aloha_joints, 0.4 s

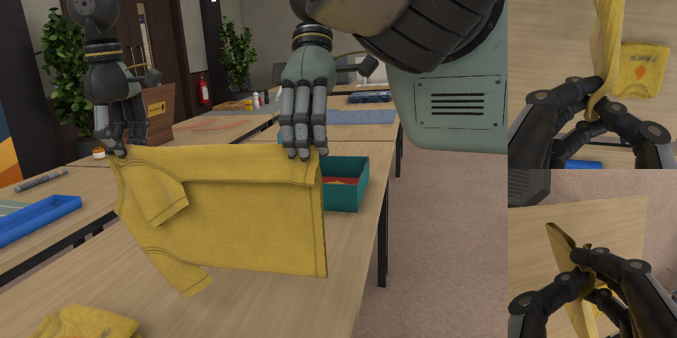R joints 105 -3 -78 124 -68 7 119, 234 185 337, -10 41 -91, -22 88 42, 0, tips 0 -12 143, 23 -11 139, 0 6 148, -23 -8 143. L joints 131 38 -127 98 -75 29 67, 551 268 338, 1 -2 -100, -24 97 -2, 1, tips 0 9 144, 23 1 144, 0 -9 148, -23 13 139. Torso joints 775. Base. Camera -31 655 480, 58 -76 -30, -80 -59 -9
[2.278, 0.668, -2.216, 1.708, -1.309, 0.514, 1.178, 0.01, 0.000, 0.009, 0.144, 0.023, 0.001, 0.144, 0.000, -0.009, 0.148, -0.023, 0.013, 0.139, 1.832, -0.047, -1.367, 2.159, -1.186, 0.123, 2.073, 0.00, 0.000, -0.012, 0.143, 0.023, -0.011, 0.139, 0.000, 0.006, 0.148, -0.023, -0.008, 0.143, 0.775, 0.000, 0.000, 0.000]

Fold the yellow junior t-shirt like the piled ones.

[2.245, 0.644, -2.195, 1.720, -1.286, 0.482, 1.226, 0.00, 0.000, -0.017, 0.127, 0.023, 0.012, 0.138, 0.000, 0.013, 0.138, -0.023, 0.013, 0.139, 1.807, -0.008, -1.384, 2.202, -1.183, 0.102, 2.066, 0.00, 0.000, 0.011, 0.130, 0.023, -0.011, 0.139, 0.000, -0.016, 0.138, -0.023, -0.016, 0.138, 0.775, 0.000, 0.000, 0.000]
